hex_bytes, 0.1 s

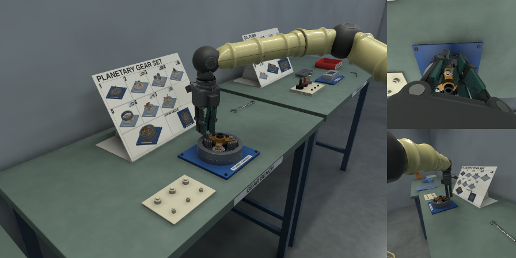R 41 449 920, 1 100 0, 86 -1 51, 21. Base. Camera 530, 0 44 90, 100 0 0

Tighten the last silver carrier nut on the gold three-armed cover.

7F87B68018097F856ACFD800800800
